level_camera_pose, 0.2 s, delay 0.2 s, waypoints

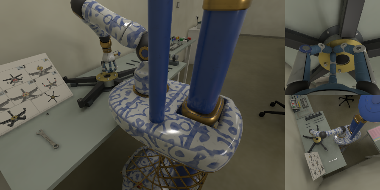R -250 441 965, 0 100 1, 18 1 -98, 7, tips 0 -11 132, 10 6 133, -10 8 133. Base. Camera 1296, -2 56 83, 100 3 0
R437610491500600501518501402007t500500500i500500500m500500500 B500500500

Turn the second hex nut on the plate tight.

R437610491500600500582500443018t500492500i505502499m494502499 B500499500
